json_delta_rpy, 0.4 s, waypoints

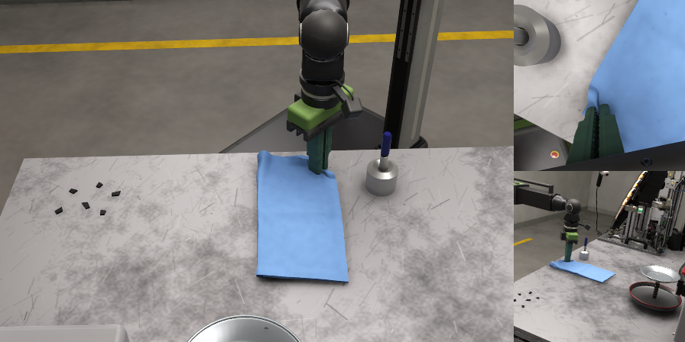R 573 459 19, 0 0 -100, 100 -2 0, 4. Camera 1201 975 756, -50 -54 -68, -71 71 -4

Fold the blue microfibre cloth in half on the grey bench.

{"arm": {"position": {"x": -0.1, "y": 0.1, "z": 14.0}, "grip": 0.00}}
